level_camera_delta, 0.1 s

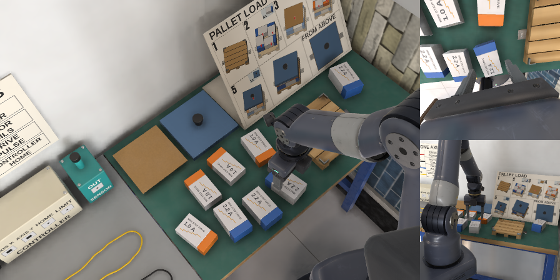R 113 1022 475, 0 100 0, 66 0 75, 68. Camera 1108, -6 87 49, 100 7 0

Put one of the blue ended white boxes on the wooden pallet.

R497509499499499500500
